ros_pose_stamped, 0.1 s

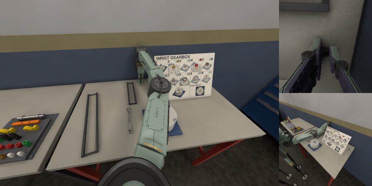R 913 -114 19, 1 0 -100, 100 4 1, 12. Base. Head -8 42. Camera 239 -12 489, 73 -10 -67, -14 -99 0
pose: {position: {x: 0.9127, y: -0.1139, z: 0.0191}, orientation: {x: 0.692, y: 0.722, z: 0.002, w: 0.002}}
gripper: {position: 0.0116}
base: {forward: 0.0000, left: 0.0000, turn_left: 0.000}
head: {pan: -0.140, tilt: 0.735}

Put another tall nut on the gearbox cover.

pose: {position: {x: 0.9118, y: -0.1128, z: 0.0221}, orientation: {x: 0.692, y: 0.722, z: 0.002, w: 0.002}}
gripper: {position: 0.0004}
base: {forward: 0.0000, left: 0.0001, turn_left: 0.000}
